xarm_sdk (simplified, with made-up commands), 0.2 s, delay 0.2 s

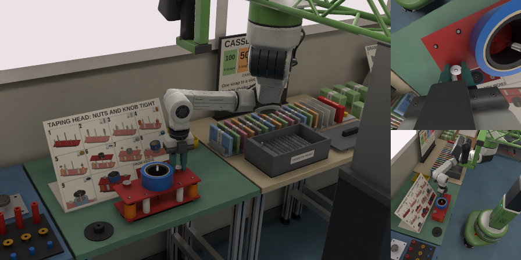R 579 136 99, 0 0 -100, 20 98 0, 26. Base. Camera -572 830 931, 74 -49 -46, -54 -84 4
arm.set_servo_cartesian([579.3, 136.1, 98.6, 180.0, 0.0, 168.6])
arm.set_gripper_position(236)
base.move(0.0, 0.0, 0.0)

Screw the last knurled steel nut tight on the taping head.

arm.set_servo_cartesian([579.4, 136.2, 99.4, 180.0, 0.0, 148.1])
arm.set_gripper_position(1)
